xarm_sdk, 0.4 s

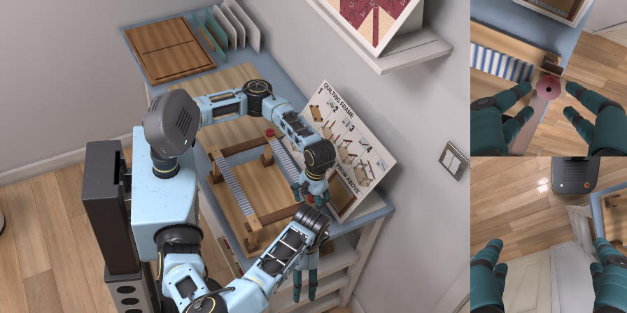R 360 -251 1137, 0 0 -100, 0 100 0, 112, tips 19 -66 131, 19 66 131, -19 66 131, -19 -66 131. L 465 45 1008, 0 0 -100, 62 -79 0, 42, tips 19 29 131, 19 -29 131, -19 -28 131, -19 29 131. Base. Camera 123 -807 2259, 8 64 -76, 99 -11 1
right.set_servo_cartesian([360.0, -251.3, 1137.3, 179.9, -0.1, -180.0])
right.set_gripper_position(850)
right.move_thumb(18.6, -65.9, 131.2)
right.move_index(18.6, 65.7, 131.2)
right.move_middle(-18.6, 65.7, 131.2)
right.move_ring(-18.6, -65.7, 131.2)
left.set_servo_cartesian([465.2, 44.9, 1008.2, -179.9, 0.0, 38.3])
left.set_gripper_position(321)
left.move_thumb(19.0, 29.0, 131.2)
left.move_index(18.6, -29.4, 130.8)
left.move_middle(-18.6, -28.2, 130.7)
left.move_ring(-18.6, 28.5, 131.1)
base.move(0.0, 0.0, 0.0)

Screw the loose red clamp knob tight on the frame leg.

right.set_servo_cartesian([360.1, -251.3, 1137.2, 179.9, -0.1, -180.0])
left.set_servo_cartesian([482.0, 37.9, 1008.2, -180.2, -0.1, 95.6])
left.set_gripper_position(325)
left.move_thumb(19.0, 28.9, 131.2)
left.move_index(18.6, -29.5, 130.6)
left.move_middle(-18.6, -28.0, 131.1)
left.move_ring(-18.6, 28.4, 131.2)
base.move(-0.1, 0.1, 0.0)
